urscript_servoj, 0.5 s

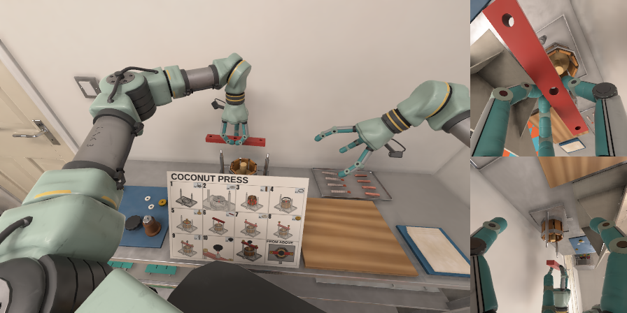R joints 90 23 -74 61 -101 99 38, 630 -64 284, 0 56 -83, -86 42 28, 130, tips 0 -73 147, 63 36 147, -63 36 147. L joints 104 38 -99 77 -116 112 20, 582 269 265, 0 0 -100, 95 32 0, 24, tips 0 30 146, 9 -13 141, -9 -13 141. Torso joints 441. Base. Head 26 40. Camera 105 38 636, 68 33 -65, 44 -90 0
servoj([1.5688, 0.4054, -1.2995, 1.0600, -1.7682, 1.7264, 0.6581]) # right
rq_move(22) # right
set_thumb([0.000, -0.073, 0.147]) # right
set_index([0.063, 0.036, 0.147]) # right
set_middle([-0.063, 0.036, 0.147]) # right
servoj([1.8225, 0.6597, -1.7336, 1.3404, -2.0200, 1.9619, 0.3516]) # left
rq_move(211) # left
set_thumb([0.000, 0.030, 0.146]) # left
set_index([0.009, -0.013, 0.141]) # left
set_middle([-0.009, -0.013, 0.141]) # left
set_torso([0.441])
set_base([0.000, 0.000, 0.0000])
set_head([0.4511, 0.6997])

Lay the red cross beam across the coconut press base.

servoj([1.5681, 0.4088, -1.2981, 1.0667, -1.7680, 1.7254, 0.6614]) # right
rq_move(23) # right
set_thumb([0.000, -0.073, 0.146]) # right
set_middle([-0.063, 0.037, 0.147]) # right
servoj([1.7465, 0.5891, -1.7160, 1.2902, -2.0300, 1.8933, 0.3970]) # left
rq_move(238) # left
set_thumb([0.000, 0.009, 0.138]) # left
set_index([0.002, -0.002, 0.135]) # left
set_middle([-0.002, -0.002, 0.136]) # left
set_base([0.000, 0.000, -0.0005])
